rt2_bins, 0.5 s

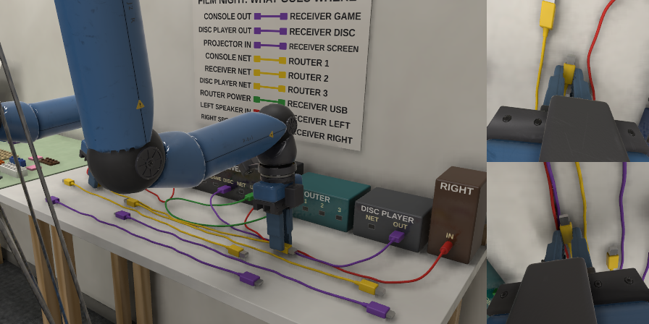R 429 -249 21, 0 -8 -100, -100 2 0, 15. L 432 326 18, 1 34 -94, 100 -3 0, 15. Base. Camera -264 -700 426, 75 59 -29, 62 -79 0

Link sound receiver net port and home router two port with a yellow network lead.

0 128 139 179 128 128 128 255 128 116 182 128 128 128 255 128 128 128
